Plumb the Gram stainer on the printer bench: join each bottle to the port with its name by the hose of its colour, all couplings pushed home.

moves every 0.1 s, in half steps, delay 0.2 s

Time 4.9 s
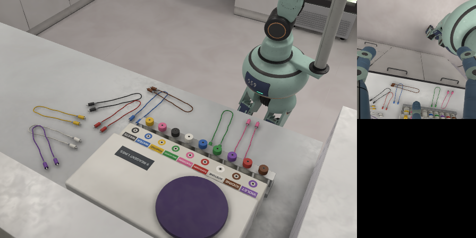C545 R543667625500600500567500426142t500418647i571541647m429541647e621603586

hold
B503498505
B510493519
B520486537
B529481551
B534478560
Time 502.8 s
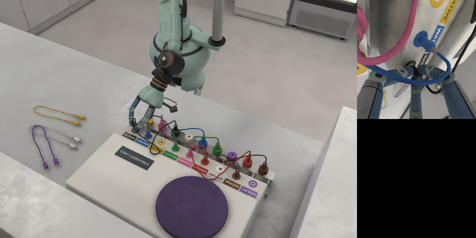C545 R462722465450573453449432448011t500486645i512505649m488505649e493634571

R500508500
R500500500
hold
hold
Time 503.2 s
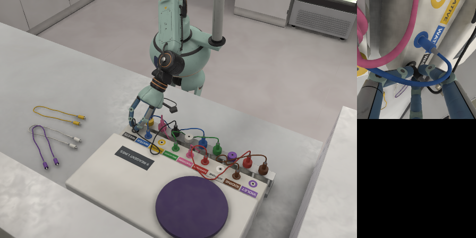C545 R462722465450573453449432448011t500486645i512506649m488506649e493634571

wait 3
Rt500498503i506503500m494503500
Rt500500504
Rt500502503i506504500
Rt500502502m497502500
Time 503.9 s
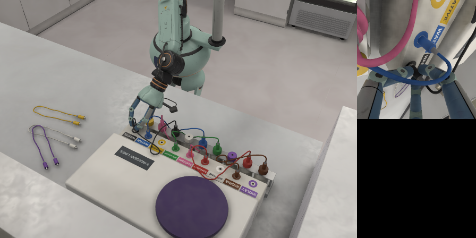C545 R462722465450573454449432448012t500485645i513505649m487505649e493634571

Rt500501500i499500500m501500500
Rt500499498
Rt500495498
Rt500493498i498499500m501499500
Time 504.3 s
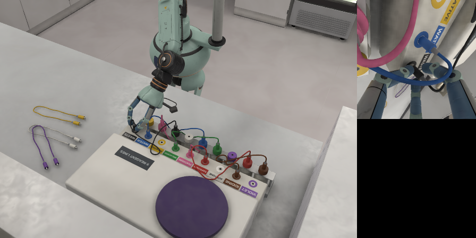C545 R463722466450573454449432448019t500486649i518509649m483508649e493634571

Rt500497499i499500500m501500500
Rt500502500i500501499m500501499
Ri501501498
Ri501501498m499502498
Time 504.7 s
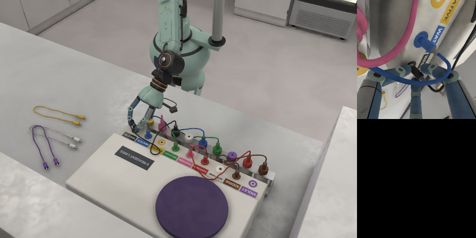C545 R462722465450573454449432448020t500481646i516508649m484507649e492634571

Rt500497500i502502499m498502499
R499496499501500499500
R499490499503500494500
R499488499503500494500
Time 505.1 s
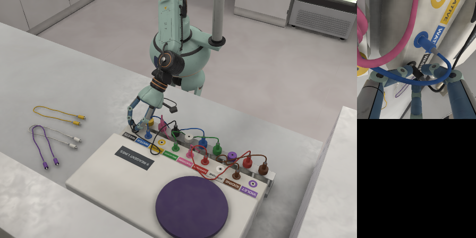C545 R462722465450573454449432448020t500483647i516509647m484509647e492634571

R497488497503500494500
hold
R500498500500500497500
hold
